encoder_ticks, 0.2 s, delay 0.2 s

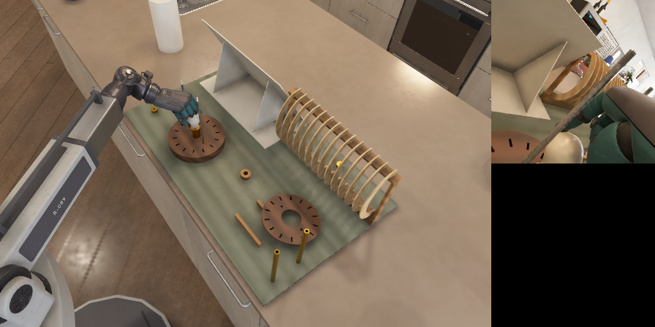R joints -39 91 144 -61 -83 85, 679 280 1053, 30 -28 -91, 67 -61 41, 12, tips -5 23 122, 35 65 123, 7 35 81, -9 30 74, -18 32 65. Torso joints 680. Base. Camera 335 -505 1918, 35 49 -80, 82 -58 0
1605,3083,144,1357,1101,3010,12,-5,23,122,35,65,123,7,35,81,-9,30,74,-18,32,65,680,0,0,2048

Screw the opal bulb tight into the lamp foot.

1605,3083,144,1356,1101,3010,0,4,32,122,27,56,122,7,35,82,-9,31,75,-18,32,65,680,0,0,2048
